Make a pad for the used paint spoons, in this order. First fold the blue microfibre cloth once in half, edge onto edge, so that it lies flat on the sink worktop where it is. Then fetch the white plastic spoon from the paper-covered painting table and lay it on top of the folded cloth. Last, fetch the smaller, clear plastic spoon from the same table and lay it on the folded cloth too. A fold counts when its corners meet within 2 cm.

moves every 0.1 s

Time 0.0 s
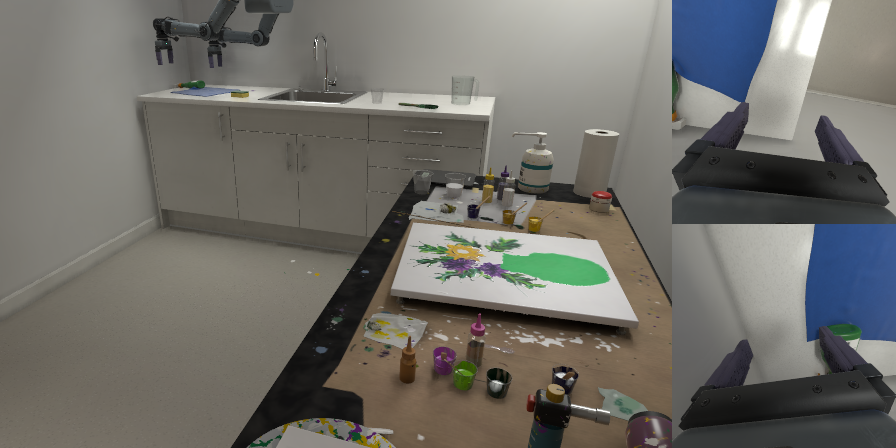C523 R295578999500600500467500406094e378531999 L243565999500600500467500406094e323518982

R500500500500500500486 L500500500500500500493
R503501496500496500500 L504505499500504500500
R508503490500490500500 L510513497500510500500
R508504489500490500500 L511514496500509500500
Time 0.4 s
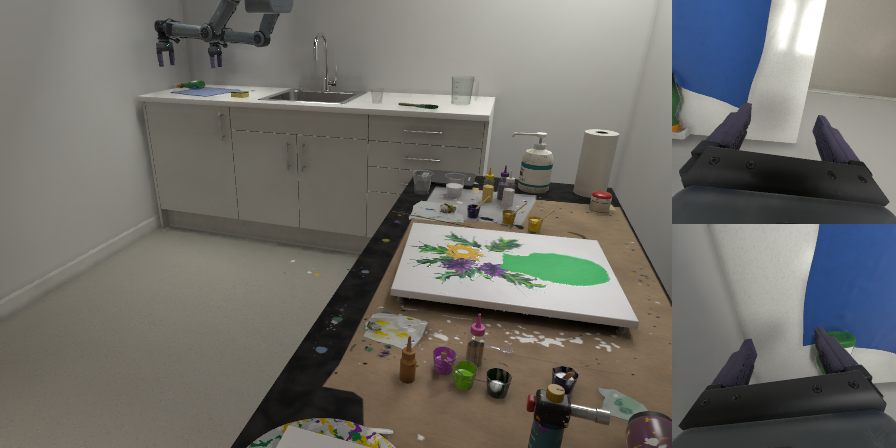C523 R297579999500600500476500403080e380532999 L246569999500600500459500409087e325520981

L506507498500504500500
R499499500
R500500500e500499504
R503502497500497500473e503501504 L503504499500503500485
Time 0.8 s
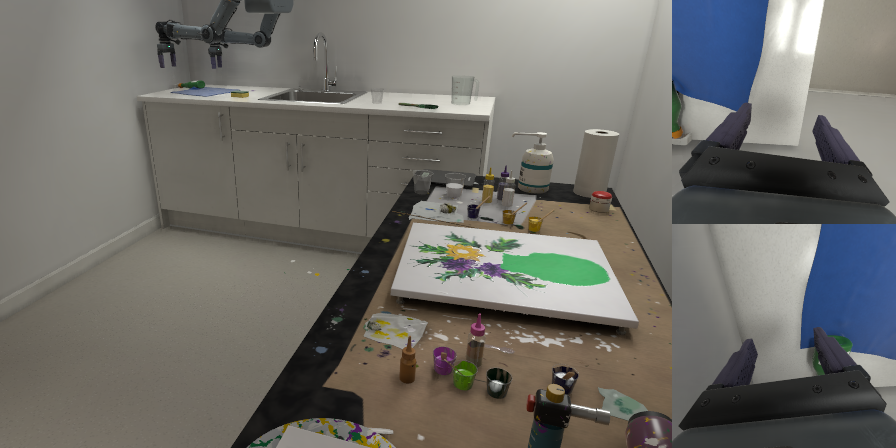C523 R298579999500600500478500402074e381532999 L247569999500600500457500410087e326521981

R511505486500486500500 L514518496500513500500
R520508474500476499478 L526533492500523500470
R524510468500472499500 L533539490500527500500
R522510469500471500500 L532536490500528500472
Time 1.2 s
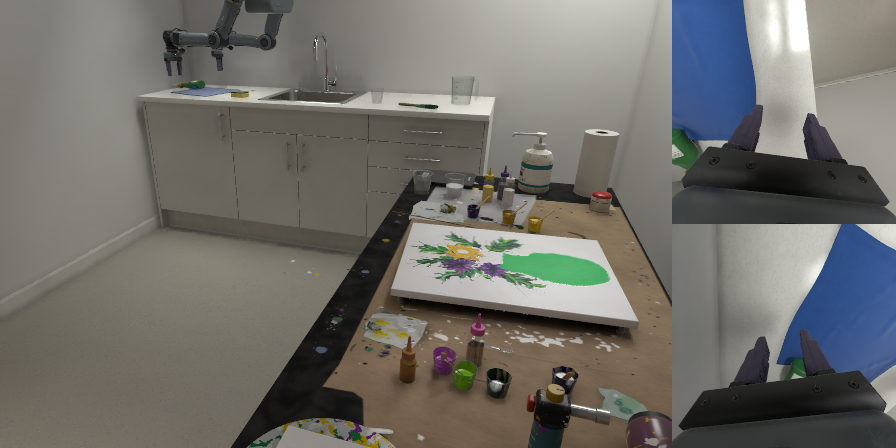C523 R306583999500600500514500401044e390537999 L258583999500600500429500430051e335528977

R521509471500471500500 L533531490500528500500
R522510470500471500500 L537526489500528500500
R523510469500471500500 L540518489500528500500
R523510469499471500500 L542511488500528500500
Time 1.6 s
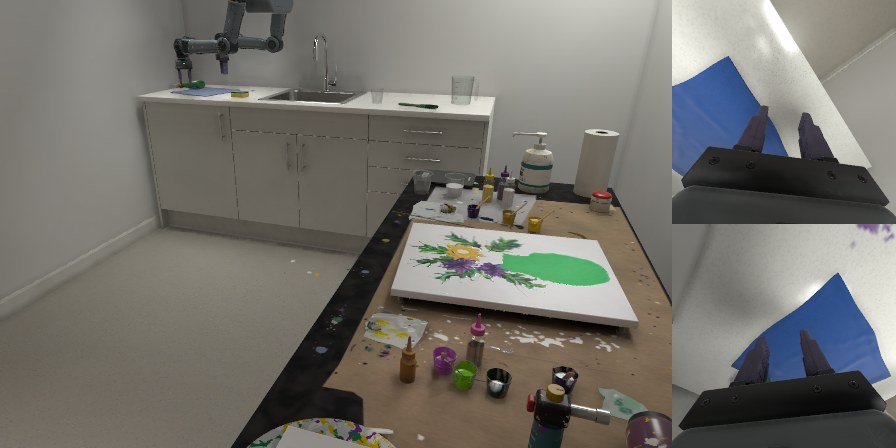C523 R316587999500600500556500417044e402540999 L275593999500600500406500467044e350536970

R522510470499471500500 L545506487500528500500
R522509470500471500500 L547502486500528499500
R523509470500471500500 L548501486500528499500
R521509472500473500500 L545501487500526500500
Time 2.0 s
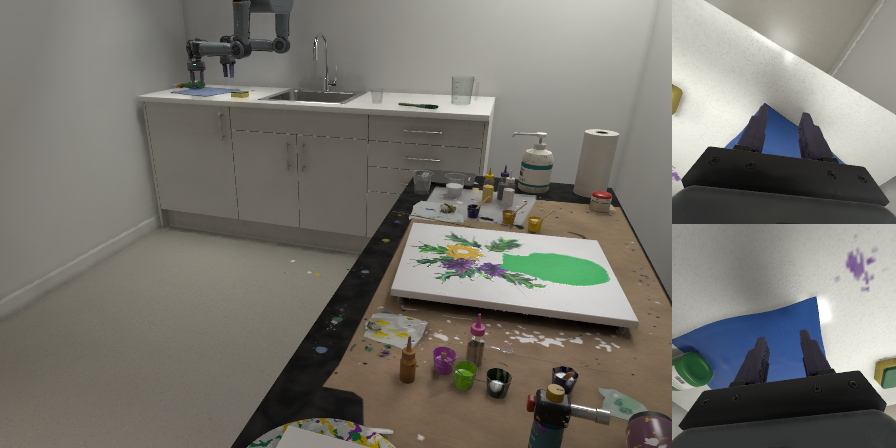C523 R325591999500600500586500449044e414541999 L295594999500600500400500509044e369540964

R518508475500477499500 L539500488500522500500
R514506481500482500500 L530500491500518499500
R509504487500487500500 L520500495500512499500
R506503492499492500500 L513500497499507500500
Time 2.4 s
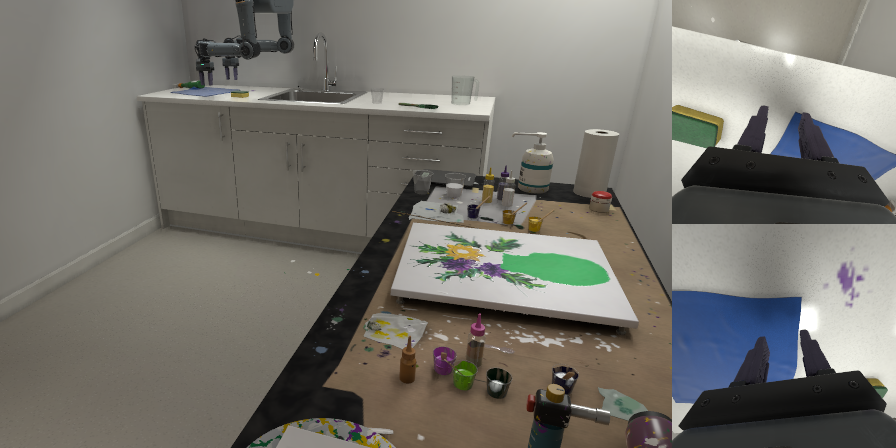C523 R331594999500600500596500473044e420541999 L307594999500600500405500533044e381541961

R503502496 L506500498499504500500
hold
R499500500500500500500
hold
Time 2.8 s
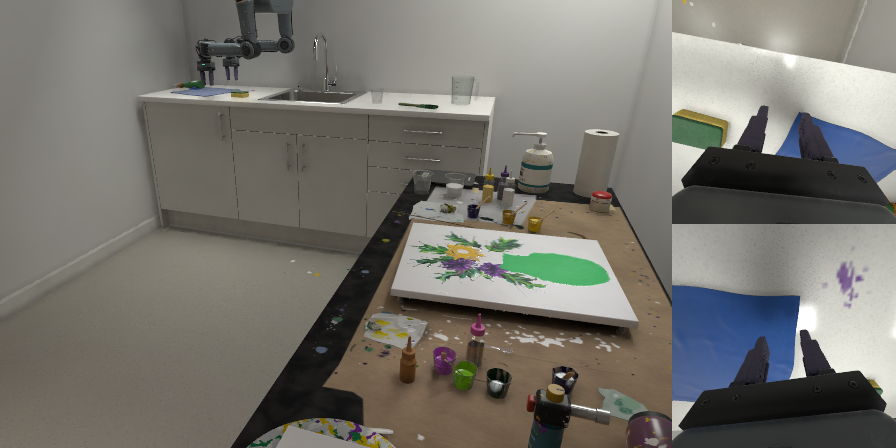C523 R331594999500600500597500474044e421541999 L308594999500600500406500535044e383540960

hold
hold
B501502494
B504507479
B507513462
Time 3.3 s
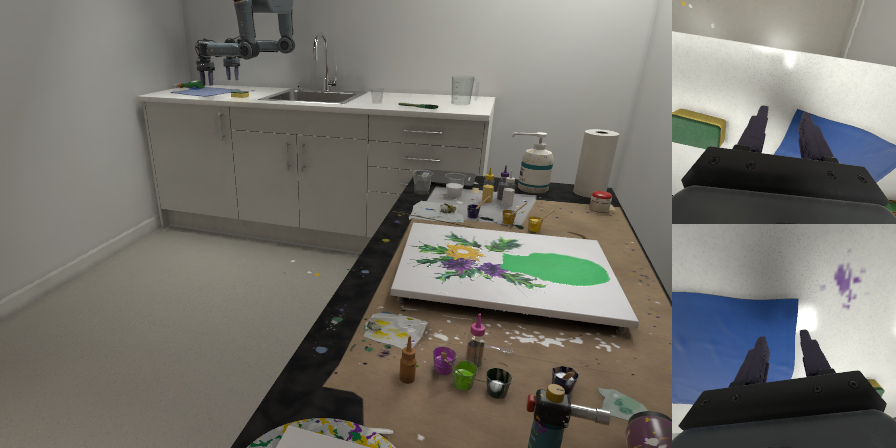C523 R332594999500600500595500470044e421541999 L306594999500600500408500539044e380540960

R499499500 B510517449
B511519444
B510517448
B508513460
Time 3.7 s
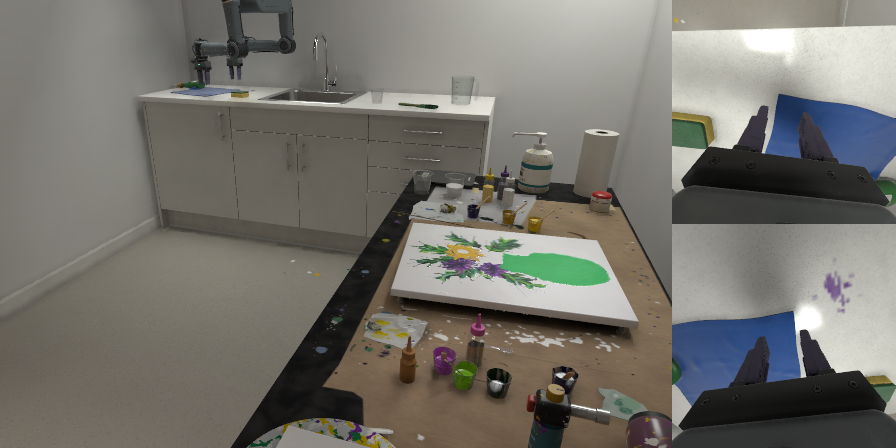C523 R336594999499600500589500455044e423541999 L300594999500600499415500553044e365541958

B504507479
hold
hold
hold
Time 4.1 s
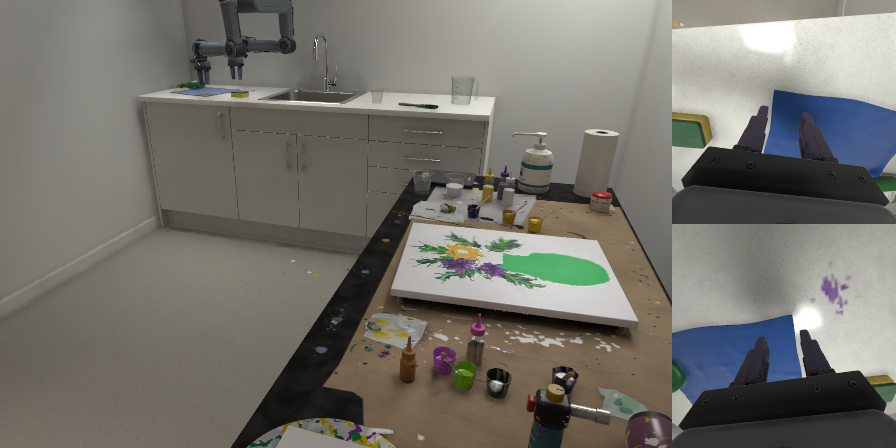C523 R337594999500600500588500453044e423541999 L299594999500600499416500555044e362540959

hold
hold
R500502500 L500502500
R500512499 L502512499
R500523498 L503523499500499500500
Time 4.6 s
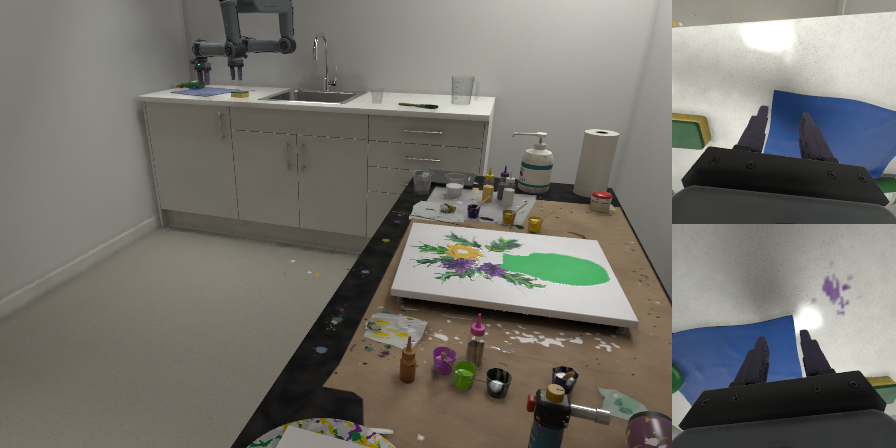C523 R337596999500600500588500453044e424541999 L300596999500600500416500555044e361541957

R500529497 L504529498
R500529498 L502529499
R500524499 L501524499501500500500
R500518500 L501517500
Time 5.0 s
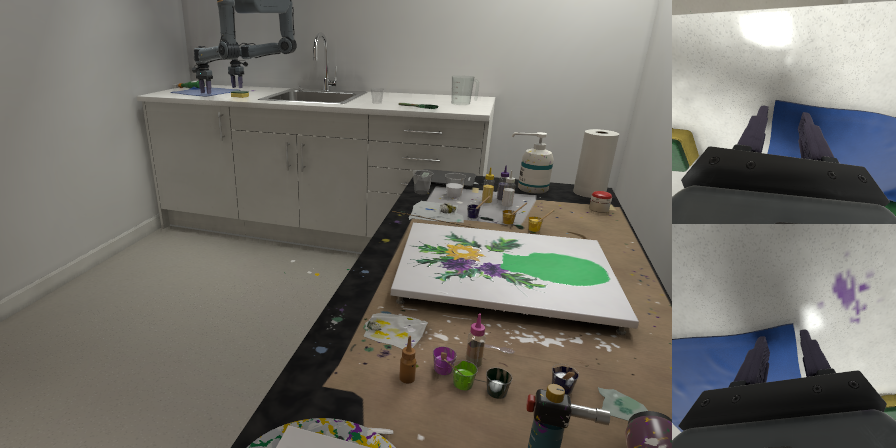C523 R337608999500600500588500453044e424541999 L301608999500600499416500554044e354541950

R500509500 L501509501
L500503500
R500500500
hold
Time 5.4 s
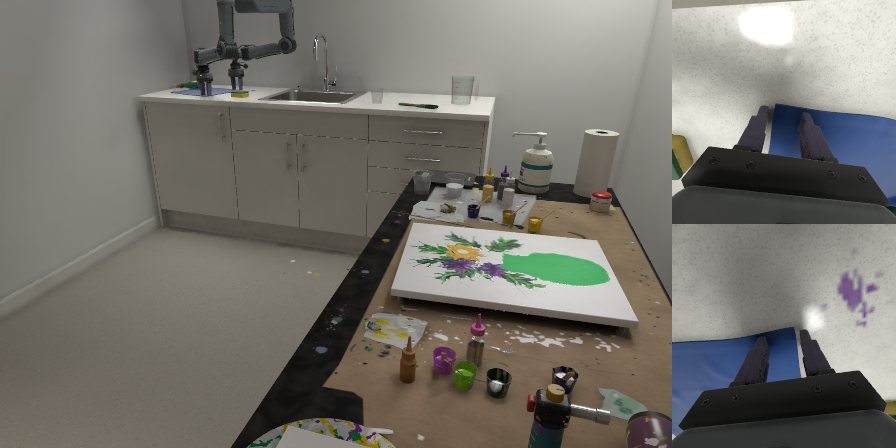C523 R337610999500600500588500453044e424541999 L301610999500600500416500554044e353541949

hold
R500501500 L500501500
R500503500 L500503500
R500503500 L500503500
R501503500500499500491 L500503500500500500491
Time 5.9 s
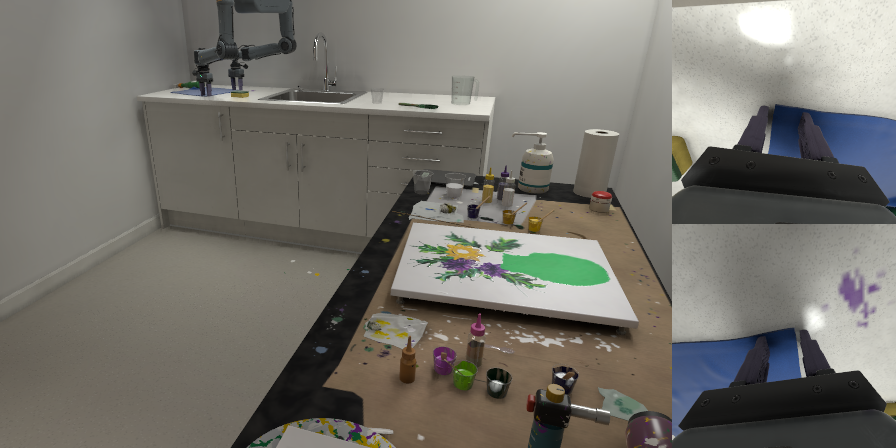C523 R337611999499600500588500453044e424541999 L301611999500600500416500554044e353541949

L500503500
R500503500500500499482 L500502500500500499483
R499503501 L499503501
R498503501500500499478 L498503501499500499490
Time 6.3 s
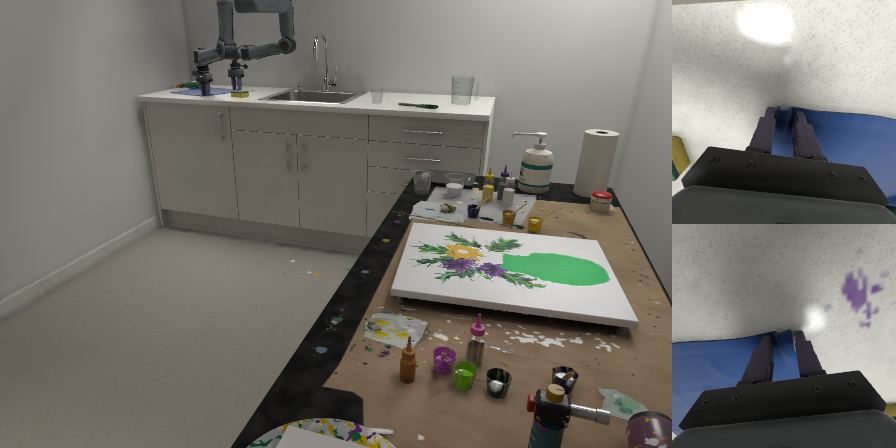C523 R336611999499600500589501454026e423541999 L300611999500600501416499554026e352541949

R499503500 L499503500499500500492
R499503501499500499492 L498503501500500500490
R498504501 L498503501500500499491
R498504501500500499495 L498503501499500499494
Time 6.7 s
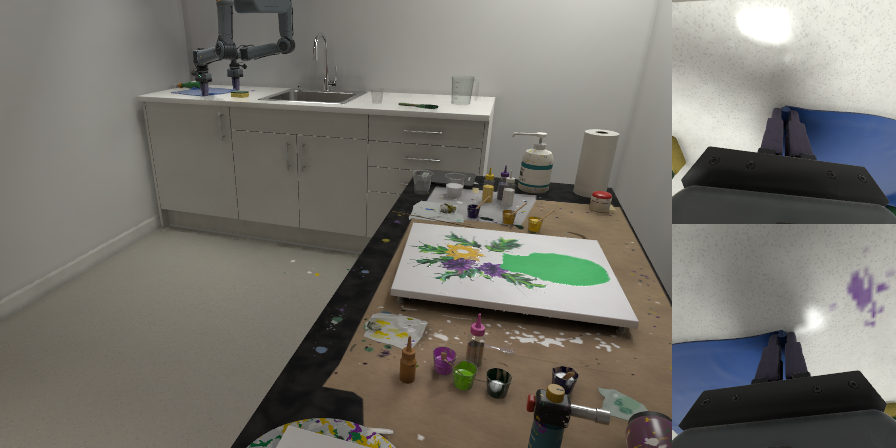C523 R335611999500600500589500454011e422541999 L299611999500600501416499554010e351541950

R497504502500500500495 L497503501499500500495
R497503502500500500500 L497503501
R498503501 L498503501
R498503501 L498503500
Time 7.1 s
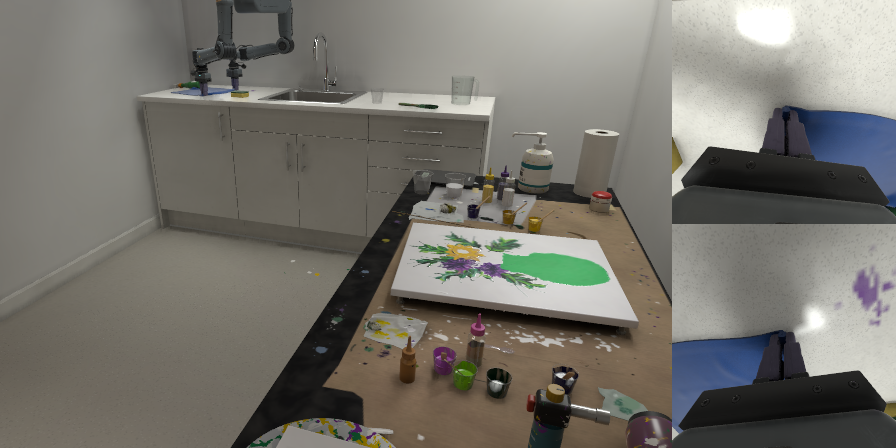C523 R333611999500600500589500454009e420541999 L297611999499600500416499554008e350541952

L499503500
R500504501
hold
hold
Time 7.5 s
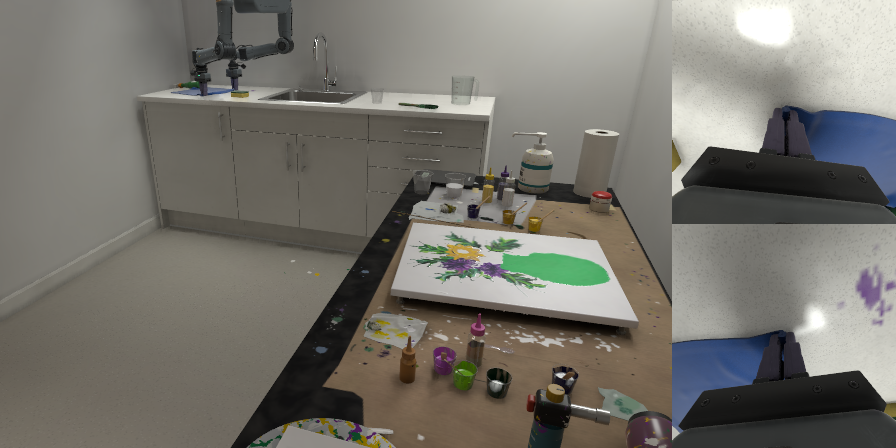C523 R333611999499600500589500454009e420541999 L297611999500600500416500554008e350541952

L500503499
hold
R502503500 L500502499
R505499498 L503499498
R509495496 L508495496
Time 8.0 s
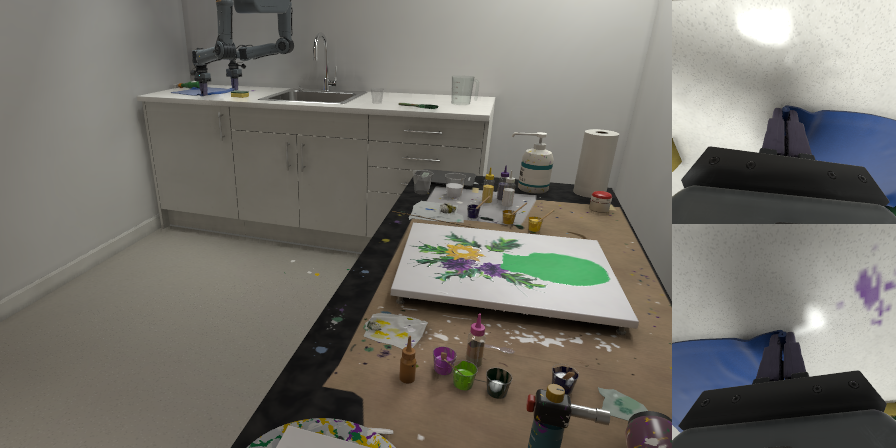C523 R333610999499600500589500454008e420541999 L297611999500600500416500554008e350541952

R515494494 L515494493
R518495492 L518494491
R517498492 L517497492
R513499493 L513499494
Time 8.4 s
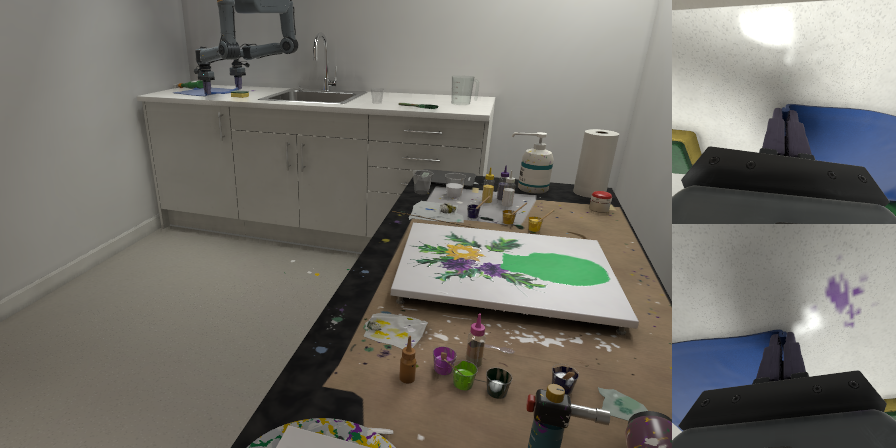C523 R340608999500600500589500454008e427541999 L304608999500600500416500554008e356541948

R506499497 L506499497
hold
L500500500
hold
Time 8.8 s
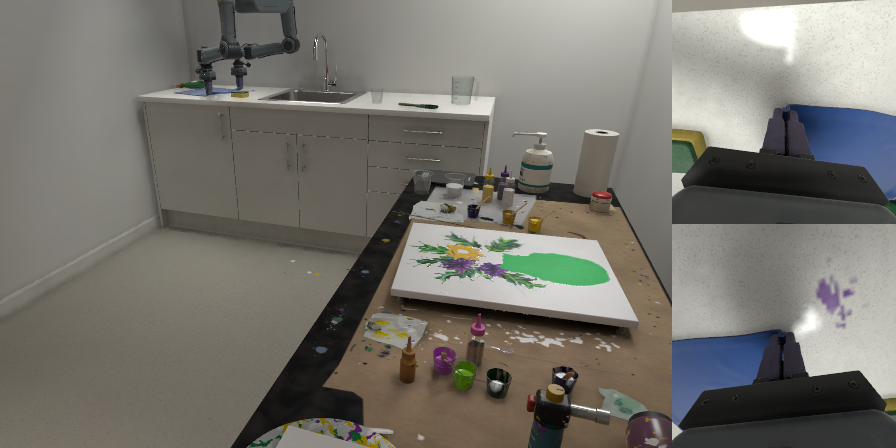C523 R342608999500600500589500454008e429540999 L306608999500600500416500554008e357540946

hold
R500500500
R501500500 L501500500
R507498497500502500500 L507499497
R513495494500504500500 L513497494
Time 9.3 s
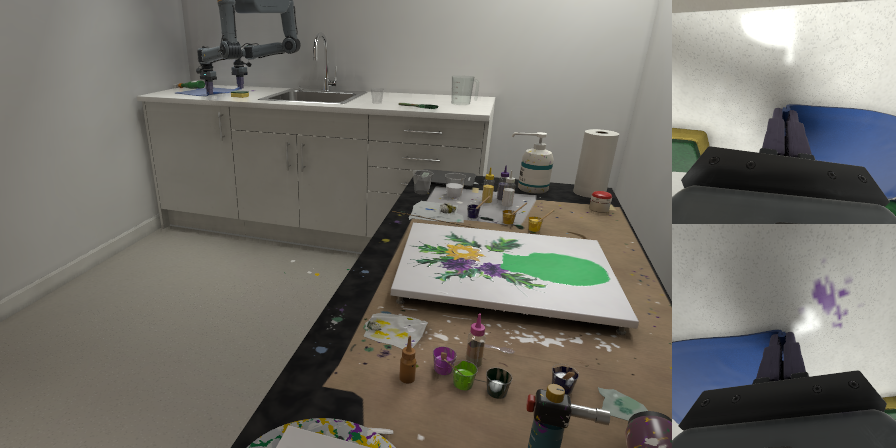C523 R344607999500600500588500452008e430540999 L308608999500600500416500554008e358540946

R515492493500505499500 L515493494500500499500
R510488496500504500500 L512489496
R499485503500502500500 L500485502
R488483508 L489483507
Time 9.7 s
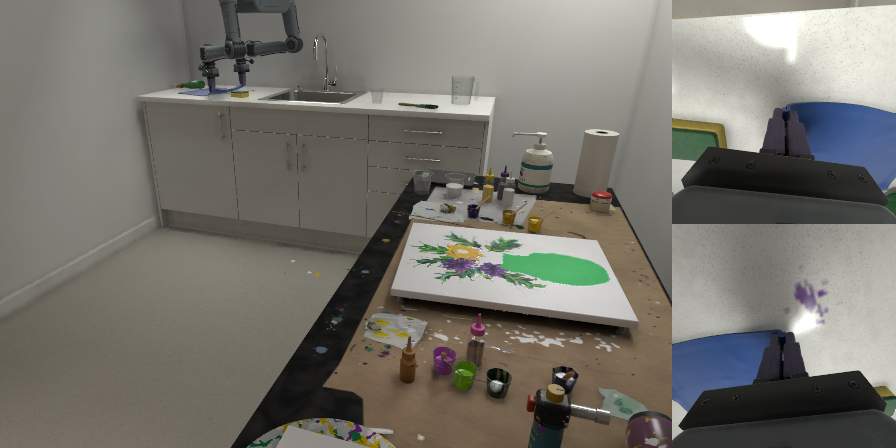C523 R346602999500600500585500448008e434539999 L311602999501600500416501554008e364540946

R479481513 L479480512
R475479515 L476479515
R473480517 L474480516
R471482518 L472482518
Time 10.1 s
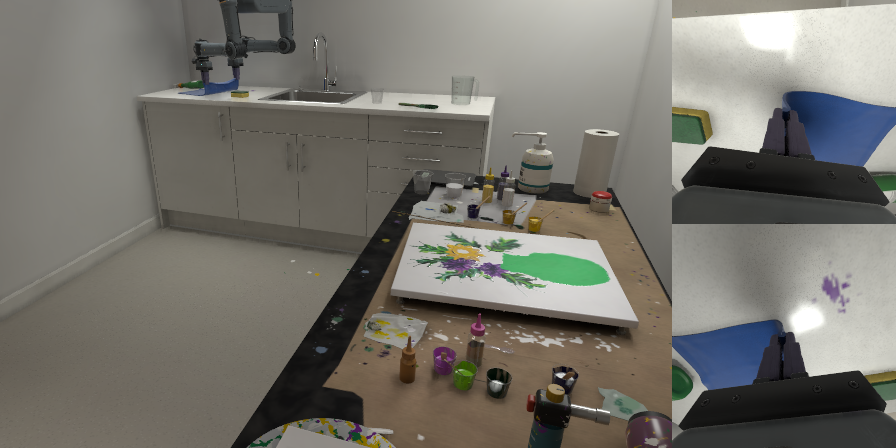C523 R335593999500600500585500448008e422541999 L300593999501600500416501554008e362540959

R470486518 L470485518
R470489519 L470489518
R473493517 L474493516
R479496513 L479496513
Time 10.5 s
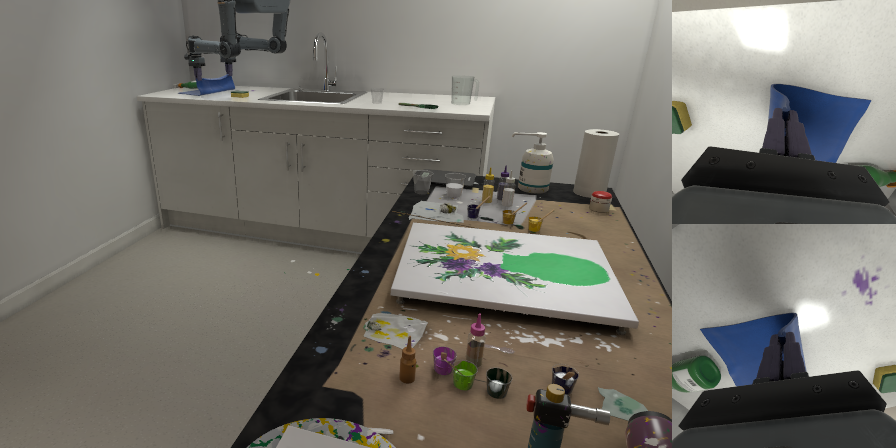C523 R323589999500600500585499448008e408540999 L288589999501600500416501554008e353540969

R489498507 L489498507
hold
L501501500
hold
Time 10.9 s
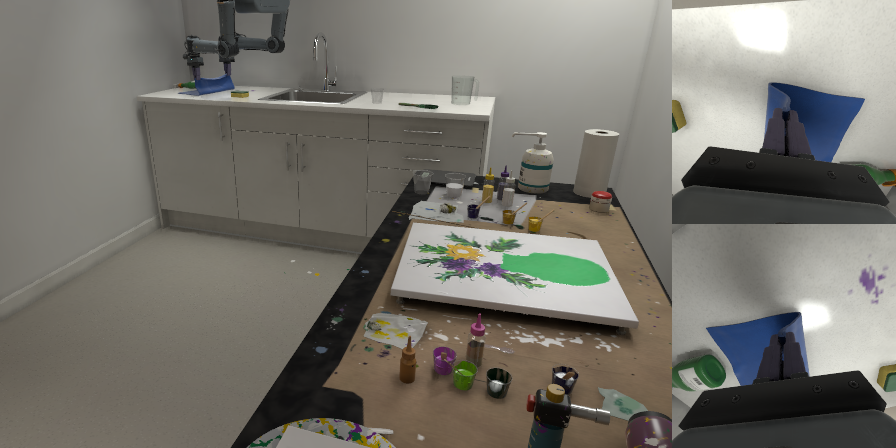C523 R321588999500600500585499448008e405540999 L286589999501600500416501554008e350540971

hold
hold
hold
R490501505 L490500504501498501500
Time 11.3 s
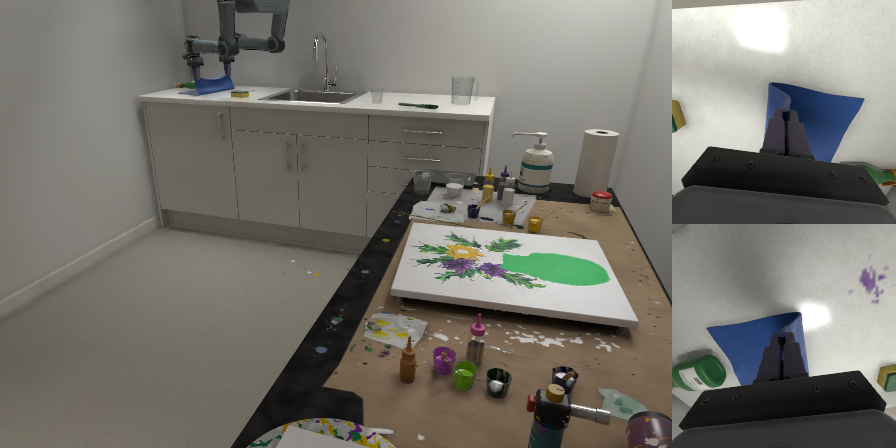C523 R321589999500600500585500448008e405540999 L286589999501600500416500554008e349540971

R479502511501500501500 L478501509501497501500
R468504517 L468503515
R466508520 L465507519500499500500
R465513521500499500500 L465512519
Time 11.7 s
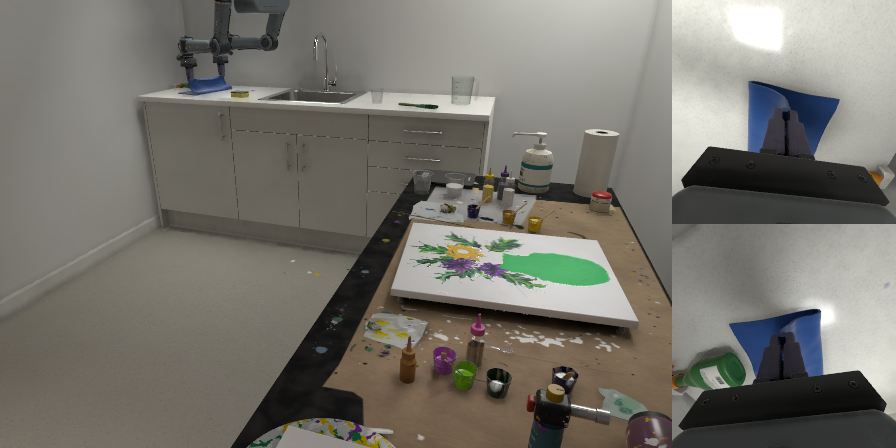C523 R307592999500600500585500448008e394537999 L272592999500600500414500551008e337537975

R467518520 L467518519
R470524518 L471524517
R474528516 L475528515
R481526512 L481526511
